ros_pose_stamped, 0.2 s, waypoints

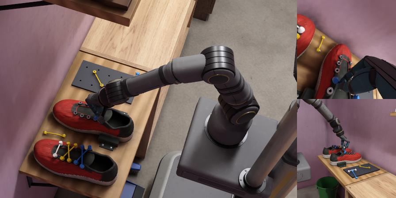R 480 101 105, -19 0 -98, 91 -37 -17, 0, tips 12 33 105, 14 45 106, 6 37 55. Base. Camera 217 901 1515, 7 -54 -84, -95 -30 11
pose: {position: {x: 0.4798, y: 0.1008, z: 0.1054}, orientation: {x: -0.824, y: -0.559, z: 0.078, w: 0.053}}
gripper: {position: 0.0000}
thumb: {thumb_x: 0.0122, thumb_y: 0.0331, thumb_z: 0.1051}
index: {index_x: 0.0137, index_y: 0.0454, index_z: 0.1060}
middle: {middle_x: 0.0057, middle_y: 0.0370, middle_z: 0.0547}
base: {forward: 0.0000, left: 0.0000, turn_left: 0.000}

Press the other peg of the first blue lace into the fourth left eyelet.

pose: {position: {x: 0.4797, y: 0.1008, z: 0.1053}, orientation: {x: -0.824, y: -0.559, z: 0.079, w: 0.053}}
gripper: {position: 0.0006}
thumb: {thumb_x: 0.0132, thumb_y: 0.0424, thumb_z: 0.1015}
index: {index_x: 0.0154, index_y: 0.0351, index_z: 0.1024}
middle: {middle_x: 0.0057, middle_y: 0.0370, middle_z: 0.0546}
base: {forward: -0.0002, left: 0.0000, turn_left: 0.000}
